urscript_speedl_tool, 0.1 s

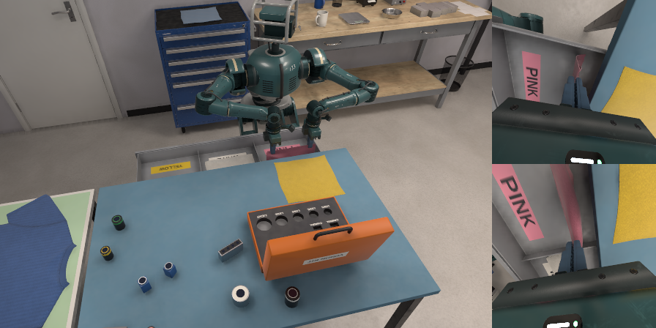R 102 1044 1196, 1 100 0, 20 0 -98, 2. L 285 1045 1236, 0 100 -1, 20 -1 -98, 2. Base. Camera 1857, -2 69 73, 100 3 0

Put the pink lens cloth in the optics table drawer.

speedl(in_tool([-0.008, -0.072, 0.025, 0.00, 0.00, 0.00]), a=5) # right
rq_move(252) # right
speedl(in_tool([0.004, -0.082, 0.025, 0.00, 0.00, 0.00]), a=5) # left
rq_move(255) # left
set_base([0.000, 0.000, 0.00])
